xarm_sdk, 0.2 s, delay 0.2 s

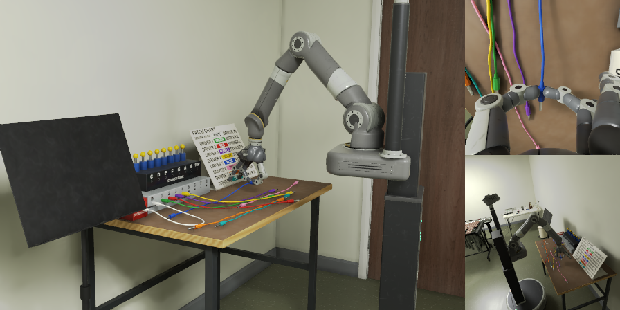R 556 -197 51, 7 -3 -100, 91 -41 7, 5, tips 0 -17 157, 30 110 168, 0 11 159, -30 110 168. Base. Camera -202 1986 545, 36 -92 -16, -93 -37 1
arm.set_servo_cartesian([556.4, -197.0, 50.9, 175.7, 0.1, 65.4])
arm.set_gripper_position(27)
arm.move_thumb(0.0, -16.7, 157.2)
arm.move_index(30.3, 110.1, 168.3)
arm.move_middle(0.0, 11.4, 159.5)
arm.move_ring(-30.3, 110.2, 168.2)
base.move(0.0, 0.0, 0.0)

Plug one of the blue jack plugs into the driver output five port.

arm.set_servo_cartesian([558.8, -192.0, 64.6, 175.8, 0.1, 65.4])
arm.set_gripper_position(0)
arm.move_thumb(0.0, -0.8, 148.0)
arm.move_index(30.3, 98.4, 175.1)
arm.move_middle(0.0, -14.6, 141.5)
arm.move_ring(-30.3, 97.4, 175.0)
